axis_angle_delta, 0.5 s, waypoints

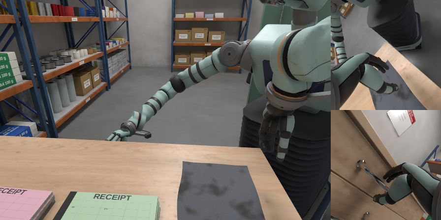R 705 -356 545, 69 33 -64, 58 28 77, 45, tips 13 10 105, 18 68 105, 3 68 105. L 557 116 747, 22 21 -95, 69 66 31, 42, tips 13 -12 105, 18 -66 106, 3 -67 106. Camera 951 239 993, -59 -70 -41, -77 64 0

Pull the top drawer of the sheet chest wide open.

right position: 0.0 0.0 0.0; rotation: -0.18 0.98 -0.02 0.4; gripper: 3.4; thumb: 0.0 0.6 0.0; index: 0.0 -0.5 0.0; middle: 0.0 -0.5 0.0
left position: 0.0 0.0 0.0; gripper: 4.2; thumb: 0.0 0.0 0.0; index: 0.0 0.0 0.0; middle: 0.0 0.0 0.0
